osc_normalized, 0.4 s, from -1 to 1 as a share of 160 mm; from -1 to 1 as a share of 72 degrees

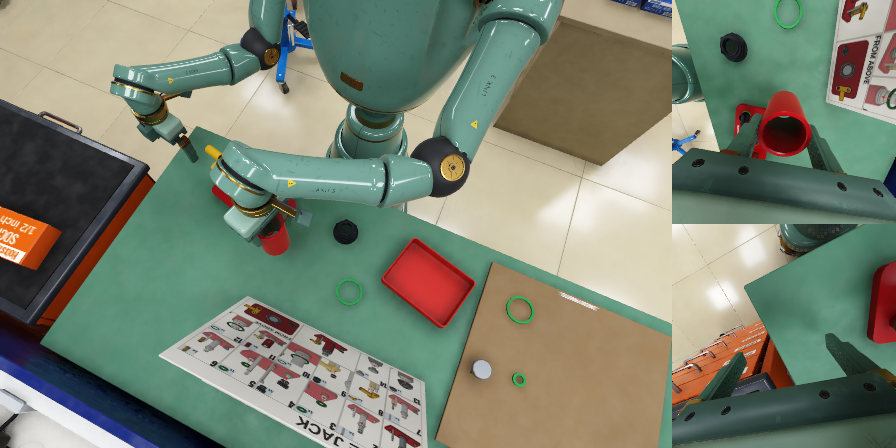R 461 -304 50, 0 0 -100, 0 100 0, 110. L 522 71 184, 0 -1 -100, 100 -5 0, 60. Base. Camera 660 321 853, -30 -21 -93, -58 81 1

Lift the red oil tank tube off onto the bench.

[0.000, 0.000, 0.000, 0.000, 0.000, 0.000, -1.00, 0.071, 0.093, -0.325, 0.000, 0.000, 0.000, 0.02, 0.000, 0.000, 0.000]
